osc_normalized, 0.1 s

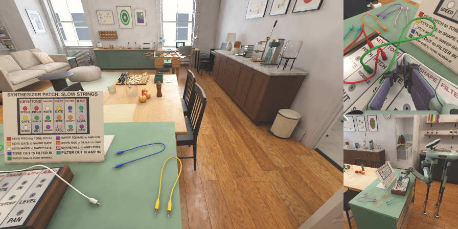R 523 583 92, 54 55 -63, 72 -70 0, 11. Base. Head -1 31. Camera 246 -2 490, 86 -2 -52, -2 -100 0

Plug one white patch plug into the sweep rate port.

[0.000, 0.000, 0.000, 0.000, 0.000, 0.000, 0.59, 0.000, 0.000, 0.000, 0.000, 0.000]
